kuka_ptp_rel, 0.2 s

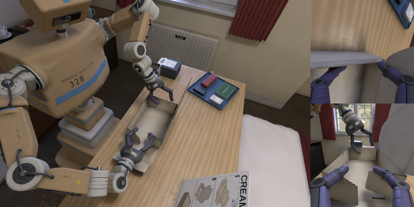R joints 65 39 -75 70 -29 58 135, 464 -99 77, -4 100 -5, 100 4 0, 51, tips 0 -37 146, 0 31 146. L joints 129 1 -122 108 -64 -5 27, 471 126 80, 52 10 -85, 83 21 53, 66, tips 0 41 146, 0 -42 147. Torso joints 380. Base. Camera 644 -485 736, -23 64 -73, 91 41 7

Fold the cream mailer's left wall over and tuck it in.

R: PTP_REL {A1 0.01, A2 -0.02, A3 -0.02, A4 -0.05, A5 0.00, A6 0.03, A7 0.00}
R: GRIP(64.3)
L: PTP_REL {A1 -0.55, A2 -0.30, A3 -0.29, A4 0.07, A5 0.03, A6 -0.85, A7 0.45}
L: GRIP(62.6)
